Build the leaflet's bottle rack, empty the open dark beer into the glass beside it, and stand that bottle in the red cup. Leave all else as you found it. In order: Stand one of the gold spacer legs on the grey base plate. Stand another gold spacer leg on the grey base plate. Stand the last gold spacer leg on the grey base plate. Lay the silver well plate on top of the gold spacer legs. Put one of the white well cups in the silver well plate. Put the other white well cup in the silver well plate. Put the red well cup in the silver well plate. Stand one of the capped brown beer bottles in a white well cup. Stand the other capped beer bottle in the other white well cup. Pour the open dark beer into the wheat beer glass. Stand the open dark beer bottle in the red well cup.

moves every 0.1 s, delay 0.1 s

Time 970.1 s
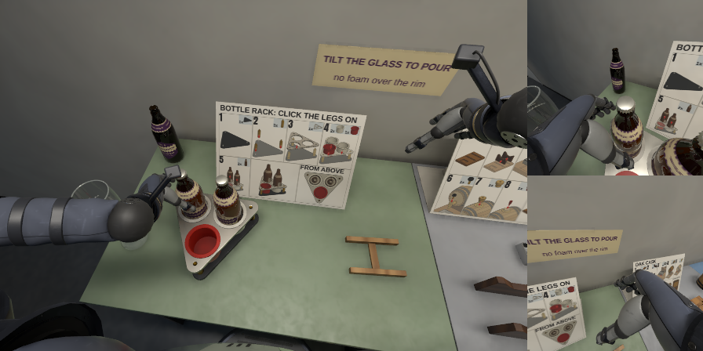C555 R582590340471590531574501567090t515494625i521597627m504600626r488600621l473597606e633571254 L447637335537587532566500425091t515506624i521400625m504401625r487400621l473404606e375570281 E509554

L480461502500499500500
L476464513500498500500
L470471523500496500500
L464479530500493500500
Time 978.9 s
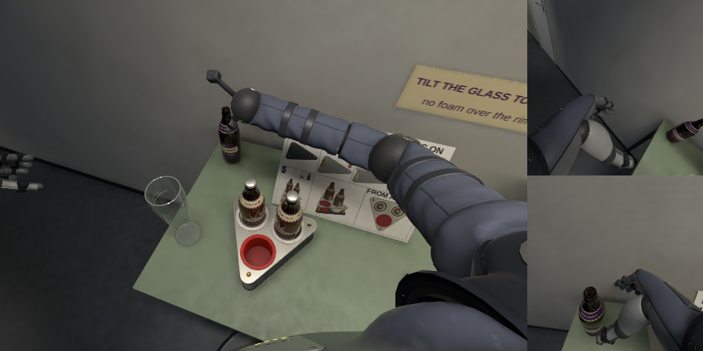C555 R484630396459588525552500586090t515494625i521597627m504600626r488600621l473597606e562591325 L388602326565563543563487423088t515505624i521401626m504402625r488401621l472401605e365556206 E481554

L546502509507523493500
L546512507508522493500
R501500500 L546523505508519494500e504528522
L542533503506515495500
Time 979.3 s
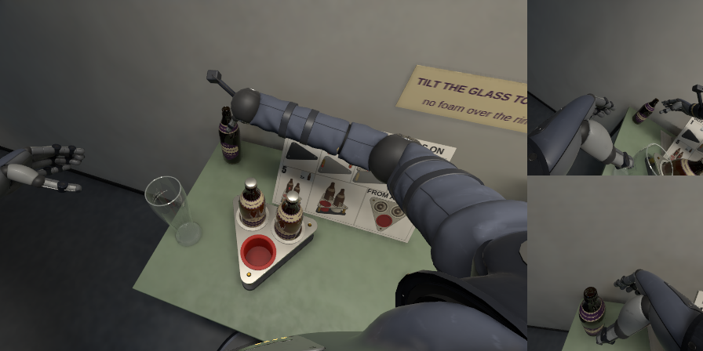C555 R484630396459588525552500585090t515494625i521597627m504600626r488600621l473597606e563591325 L408605329582551525533492406088t515505624i521401626m504402625r488401621l472401605e365564214 E481554

L536540501505511496500
L530546497504507497500
L524549494503504498500
L521548493503503498500
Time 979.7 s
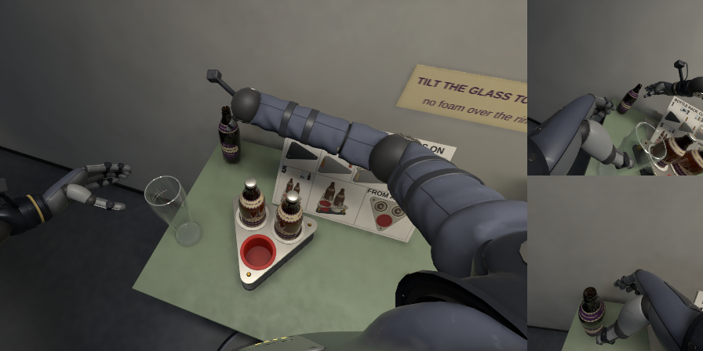C555 R484630396459588525552500585090t515494625i521597627m504600626r488600621l473597606e563591325 L424623328588545515518497402088t515505624i521401626m504402625r488401621l472401605e370579221 E481554

L520545493503503498500e518534501
L516536495
L511525497501501499500
L506513498
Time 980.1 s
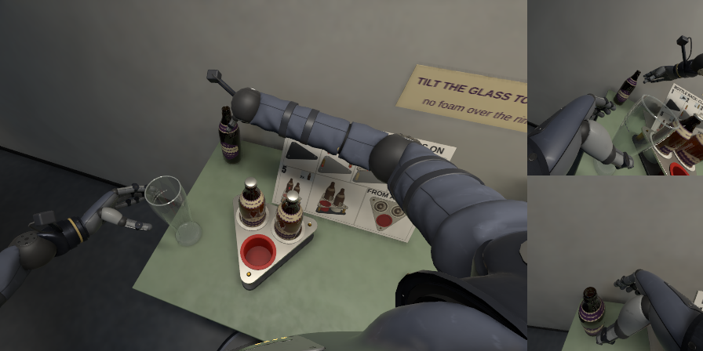C555 R484630396459588525552500585090t515494625i521597627m504600626r488600621l473597606e563591325 L431640326590542514515500401088t515505624i521401626m504402625r488401621l472401605e377594222 E481554

hold
hold
hold
hold
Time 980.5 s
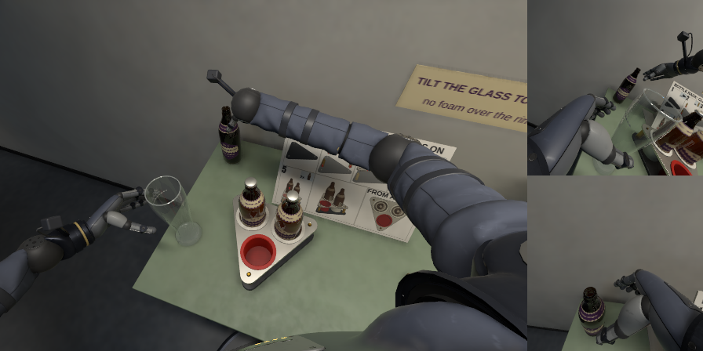C555 R484630396459588525552500585090t515494625i521597627m504600626r488600621l473597606e563591325 L432643325590542513515500401088t515505624i521401626m504402625r488401621l472401605e379597222 E481554

R498507503 L505504501
R495515506 L511509502
R492522507 L518513503
R490525507 L522514503
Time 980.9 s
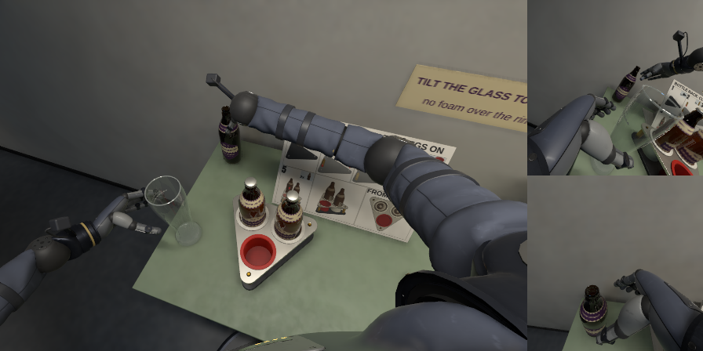C555 R482634398459588525552500585090t515494625i521597627m504600626r488600621l473597606e561592325 L435645326590542513515500401088t515505624i521401626m504402625r488401621l472401605e380598223 E481554

R489527507 L523514503
R489527507e480504498 L522513504500500501500
R489527507e479503498 L519512503
R489525507e478503497 L514509502
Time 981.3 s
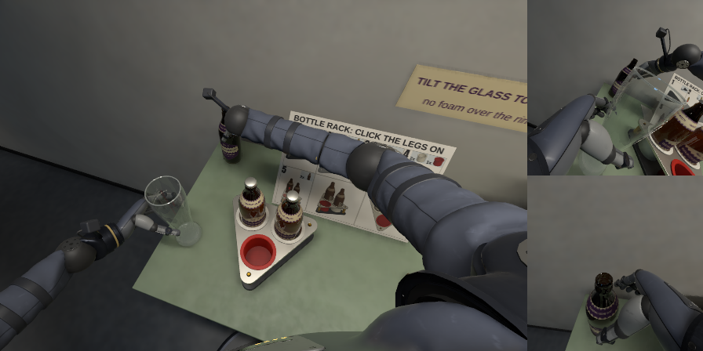C555 R477646401459588525552500586090t515494625i521597627m504600626r488600621l473597606e553595323 L445651328590542513514500401088t515505624i521401626m504402625r488401621l472401605e384603226 E481554

R490521506 L507505500
R491516505
R495508502
R498502500 L500500500
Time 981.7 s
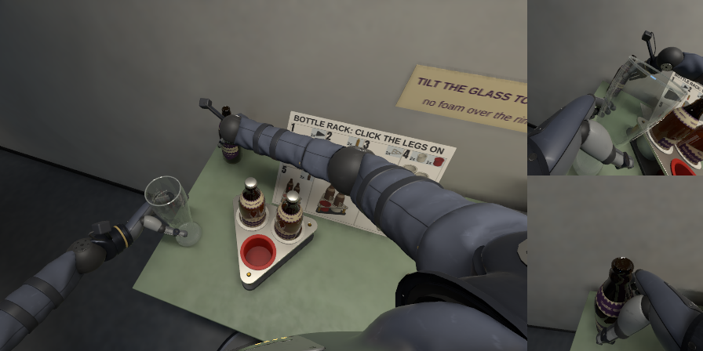C555 R473655403458588525552500586090t515494625i521597627m504600626r488600621l473597606e544596322 L448653328590543513515500401088t515505624i521401626m504402625r488401621l472401605e386605227 E481554

hold
hold
hold
hold
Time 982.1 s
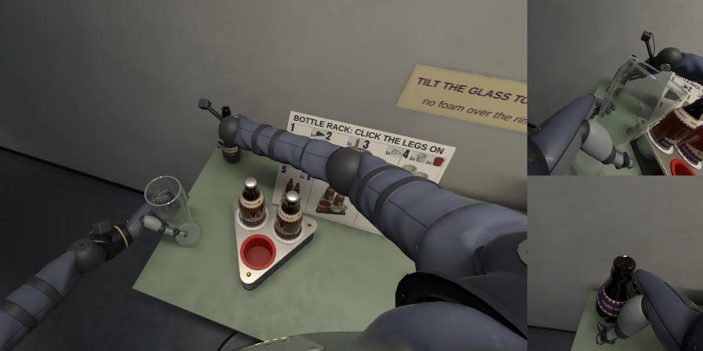C555 R473655403459587525552500585090t515494625i521598627m504600626r488600621l473597606e543596321 L448653328589543513515500401088t515505624i521401626m504402625r488401621l472401605e386605227 E481554

Rt500504500i500502499m500496500r500494500l500495502 Lt500495500i500505500m500505500r500506500l500504502
hold
Rt500504500i500504499m500496500r500494500l500495502 Li500504500m500505500r500506500l500504502
Rt500504500i500508498m500496500r500494500l499495501 Lt500496500i500504500m500505500r500506500l500504502
